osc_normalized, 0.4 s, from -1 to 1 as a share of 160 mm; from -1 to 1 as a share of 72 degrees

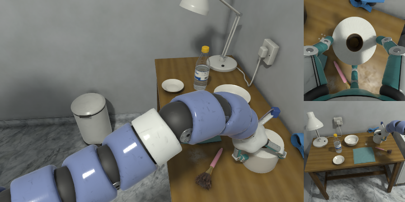R 1012 150 804, 55 21 -81, -7 -95 -29, 98, tips 0 -64 146, 56 34 147, -36 22 146. Camera 691 -216 1320, 2 76 -64, 100 -5 -3

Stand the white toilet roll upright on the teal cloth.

[0.017, 0.013, -0.063, 0.000, 0.000, 0.000, -0.45, 0.000, -0.080, -0.002, 0.072, 0.088, -0.006, -0.038, 0.027, 0.005]
